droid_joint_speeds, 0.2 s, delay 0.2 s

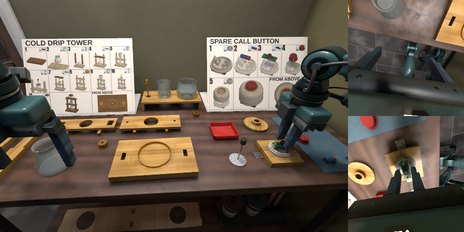R joints -37 127 34 104 -64 75 -57, 437 -326 62, 0 0 -100, -100 0 0, 24. L joints 103 62 -73 125 -67 109 -112, 330 240 132, 0 0 -100, 0 -100 0, 110. Torso joints 157. Base. Camera 118 -4 364, 83 -4 -56, -4 -100 0

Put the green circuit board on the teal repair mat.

[-0.01, 0.00, 0.00, 0.00, -0.01, -0.01, 0.00, 0.78, 0.00, 0.00, 0.00, 0.00, 0.00, 0.00, 0.00, 0.00, 0.000, 0.000, 0.000, 0.00]
